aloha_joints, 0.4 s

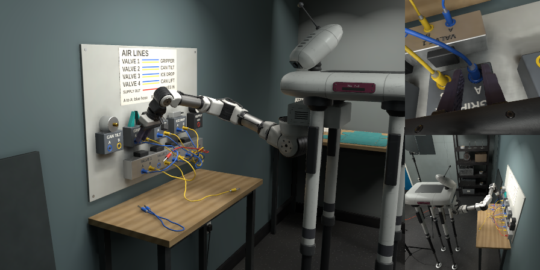R joints 15 107 -78 87 74 -93 71, 823 277 1149, 56 -1 -83, 0 100 -1, 27. Torso joints 661. Base. Camera -270 1587 1491, 50 -84 -19, -86 -51 0
[0.254, 1.860, -1.368, 1.518, 1.283, -1.617, 1.247, 0.24, 0.661, 0.000, 0.000, 0.000]

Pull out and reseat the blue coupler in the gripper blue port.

[0.247, 1.848, -1.378, 1.505, 1.270, -1.605, 1.241, 0.00, 0.661, 0.000, 0.000, 0.000]
